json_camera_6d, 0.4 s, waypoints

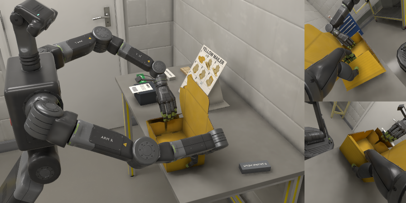R 156 267 1464, -1 84 54, -65 -41 63, 1, tips 22 53 117, 21 74 127, 2 65 126, -15 58 126, -30 93 108. L 54 67 1651, 8 93 35, -26 -32 91, 28, tips 16 -40 118, 21 -83 125, 4 -83 125, -12 -83 122, -28 -86 110. Base. Camera 1802, -3 -86 -51
{"right": {"position": [0.156, 0.267, 1.464], "rotation": [-0.757, 0.346, -0.555, -0.654, -0.415, 0.633], "gripper": 0.001, "thumb": [0.022, 0.053, 0.117], "index": [0.021, 0.074, 0.127], "middle": [0.002, 0.065, 0.126], "ring": [-0.015, 0.058, 0.126], "little": [-0.030, 0.093, 0.108]}, "left": {"position": [0.054, 0.067, 1.651], "rotation": [-0.961, 0.167, -0.219, -0.263, -0.323, 0.909], "gripper": 0.028, "thumb": [0.016, -0.040, 0.118], "index": [0.021, -0.083, 0.125], "middle": [0.004, -0.083, 0.125], "ring": [-0.012, -0.083, 0.122], "little": [-0.028, -0.086, 0.110]}, "base": [0.000, 0.000, 0.000]}

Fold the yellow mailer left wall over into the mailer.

{"right": {"position": [0.156, 0.279, 1.470], "rotation": [-0.763, 0.344, -0.547, -0.647, -0.413, 0.641], "gripper": 0.000, "thumb": [0.023, 0.079, 0.096], "index": [0.021, 0.073, 0.127], "middle": [0.003, 0.058, 0.124], "ring": [-0.015, 0.057, 0.125], "little": [-0.030, 0.095, 0.107]}, "left": {"position": [0.043, 0.017, 1.656], "rotation": [-0.961, 0.161, -0.223, -0.249, -0.161, 0.955], "gripper": 0.053, "thumb": [0.015, -0.013, 0.124], "index": [0.021, -0.082, 0.126], "middle": [0.004, -0.082, 0.126], "ring": [-0.012, -0.083, 0.122], "little": [-0.028, -0.086, 0.110]}, "base": [0.000, 0.000, 0.001]}
